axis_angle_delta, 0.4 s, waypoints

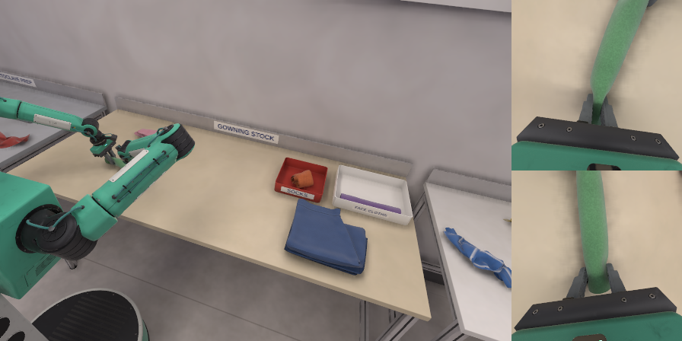R 610 -58 24, 35 16 -93, 93 -14 32, 37. L 650 129 27, 15 -21 -97, -99 3 -16, 14. Base. Camera -243 -822 901, 76 17 -62, 27 -96 7

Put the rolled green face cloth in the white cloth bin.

right position: 0.0 0.0 0.1; rotation: 0.61 -0.64 0.47 0.1; gripper: 1.7
left position: 0.0 0.0 -0.1; rotation: -0.66 -0.71 -0.25 0.8; gripper: 0.8
base: 0.0 0.0 0.0
